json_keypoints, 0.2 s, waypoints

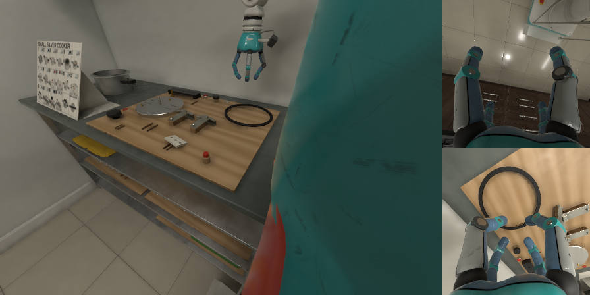R 328 -628 171, 0 -1 -100, 94 34 0, 44, tips 0 -29 123, 28 0 123, 0 29 123, -29 0 123. L 299 298 160, 0 0 -100, -50 -87 0, 126, tips 0 73 123, 73 0 123, 0 -73 123, -73 0 123. Base. Head -60 38. Camera 118 -75 296, 40 -68 -61, -87 -50 0
{"right": {"points": [327.8, -626.9, 290.8, 297.8, -638.6, 170.9, 357.7, -616.8, 170.7], "thumb": [0.0, -28.5, 123.0], "index": [28.4, 0.0, 122.9], "middle": [0.0, 28.6, 123.0], "ring": [-28.5, 0.0, 123.1]}, "left": {"points": [299.0, 297.3, 280.4, 262.7, 234.3, 160.2, 335.6, 360.9, 160.6], "thumb": [0.0, 72.7, 123.1], "index": [72.8, 0.0, 123.1], "middle": [0.0, -72.8, 123.1], "ring": [-72.8, 0.0, 123.1]}, "base": [0.0, 0.0, 0.000], "head": [-1.046, 0.662]}

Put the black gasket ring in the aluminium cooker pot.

{"right": {"points": [328.6, -626.9, 290.5, 298.1, -638.7, 170.7, 358.5, -616.7, 170.4], "thumb": [0.0, -29.0, 123.0], "index": [28.7, 0.0, 123.0], "middle": [0.0, 28.9, 123.0]}, "left": {"points": [299.9, 297.3, 280.2, 263.3, 234.3, 160.1, 336.3, 360.9, 160.4]}, "base": [-13.1, 0.0, 0.000], "head": [-1.044, 0.663]}
